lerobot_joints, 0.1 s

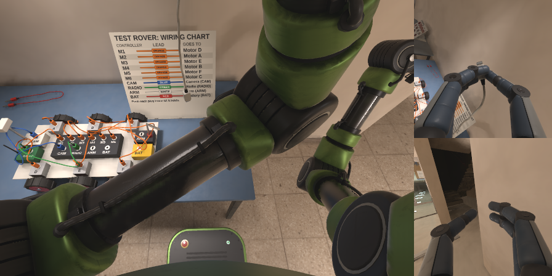R joints 30 30 111 -67 -76 -58, 568 -674 1317, 61 -79 -8, 79 61 -2, 20, tips 0 -19 145, 12 18 146, -12 18 147. L joints -60 90 115 -61 -84 97, 427 87 1783, 76 64 -8, 57 -61 55, 1, tips 0 12 145, 12 2 143, -12 -14 147. Torso joints 658. Base. Head -1 60. Camera 101 -5 1647, 50 -1 -87, -3 -100 0
{"right_j1.pos": 29.7, "right_j2.pos": 30.1, "right_j3.pos": 110.7, "right_j4.pos": -66.5, "right_j5.pos": -75.7, "right_j6.pos": -58.1, "right_grip.pos": 16, "right_thumb_x.pos": 0.0, "right_thumb_y.pos": -19.2, "right_thumb_z.pos": 145.4, "right_index_x.pos": 11.5, "right_index_y.pos": 17.9, "right_index_z.pos": 146.4, "right_middle_x.pos": -11.5, "right_middle_y.pos": 18.4, "right_middle_z.pos": 146.8, "left_j1.pos": -60.2, "left_j2.pos": 89.5, "left_j3.pos": 115.4, "left_j4.pos": -61.5, "left_j5.pos": -83.7, "left_j6.pos": 97.0, "left_grip.pos": 1, "left_thumb_x.pos": 0.0, "left_thumb_y.pos": 11.8, "left_thumb_z.pos": 145.2, "left_index_x.pos": 11.5, "left_index_y.pos": 2.2, "left_index_z.pos": 142.5, "left_middle_x.pos": -11.5, "left_middle_y.pos": -14.5, "left_middle_z.pos": 146.5, "t1.pos": 658.2, "forward.pos": 0.0, "left.pos": 0.0, "turn_left.pos": 0.0, "pan.pos": -1.5, "tilt.pos": 60.0}

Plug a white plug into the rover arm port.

{"right_j1.pos": 29.7, "right_j2.pos": 30.1, "right_j3.pos": 110.7, "right_j4.pos": -66.5, "right_j5.pos": -75.7, "right_j6.pos": -58.1, "right_grip.pos": 16, "right_thumb_x.pos": 0.0, "right_thumb_y.pos": -19.4, "right_thumb_z.pos": 145.0, "right_index_x.pos": 11.5, "right_index_y.pos": 18.2, "right_index_z.pos": 146.5, "right_middle_x.pos": -11.5, "right_middle_y.pos": 19.0, "right_middle_z.pos": 146.5, "left_j1.pos": -61.3, "left_j2.pos": 87.9, "left_j3.pos": 116.8, "left_j4.pos": -62.4, "left_j5.pos": -84.6, "left_j6.pos": 98.5, "left_grip.pos": 0, "left_thumb_x.pos": 0.0, "left_thumb_y.pos": 1.9, "left_thumb_z.pos": 141.3, "left_index_x.pos": 11.5, "left_index_y.pos": 1.5, "left_index_z.pos": 142.9, "left_middle_x.pos": -11.5, "left_middle_y.pos": 0.6, "left_middle_z.pos": 140.5, "t1.pos": 658.2, "forward.pos": 0.0, "left.pos": 0.1, "turn_left.pos": 0.0, "pan.pos": -1.5, "tilt.pos": 60.0}
